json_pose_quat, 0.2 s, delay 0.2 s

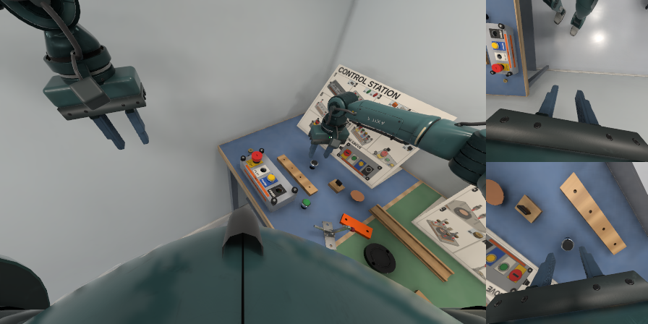R 556 -284 937, 0 0 -100, 1 100 0, 46. L 362 216 1194, 0 0 -100, -34 94 0, 33. Base. Head 0 50. Camera 106 0 1431, 64 0 -77, 0 -100 0
{"right": {"position": [0.556, -0.284, 0.937], "rotation": [0.002, -0.004, -1.000, 0.000], "gripper": 0.046}, "left": {"position": [0.362, 0.216, 1.194], "rotation": [0.002, 0.174, -0.985, -0.002], "gripper": 0.033}, "base": [0.000, 0.000, 0.000], "head": [-0.001, 0.874]}

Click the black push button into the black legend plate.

{"right": {"position": [0.557, -0.283, 0.929], "rotation": [0.001, -0.004, -1.000, 0.001]}, "head": [-0.003, 0.872]}
